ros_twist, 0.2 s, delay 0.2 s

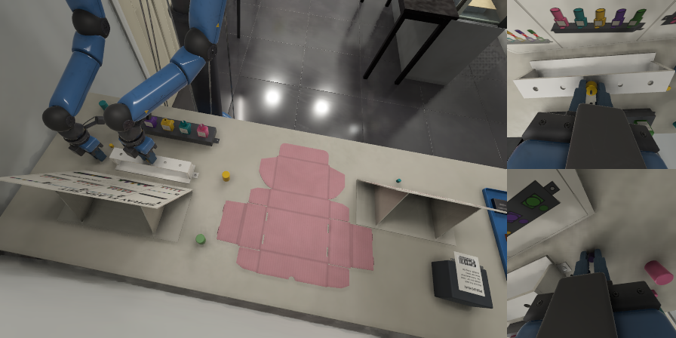R 483 -220 14, 0 1 -100, -25 -97 -1, 13. L 481 -1 82, 0 0 -100, -25 -97 0, 22. Base. Camera 813 396 827, -44 -3 -90, -18 98 6

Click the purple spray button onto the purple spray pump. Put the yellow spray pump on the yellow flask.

right_twist: {linear: {x: 0.002, y: 0.000, z: 0.047}, angular: {x: 0.00, y: 0.00, z: 0.00}}
right_gripper: {position: 0.007}
left_twist: {linear: {x: 0.001, y: 0.000, z: 0.043}, angular: {x: 0.00, y: 0.00, z: 0.00}}
left_gripper: {position: 0.012}
cmd_vel: {linear: {x: 0.000, y: 0.000}, angular: {z: 0.00}}
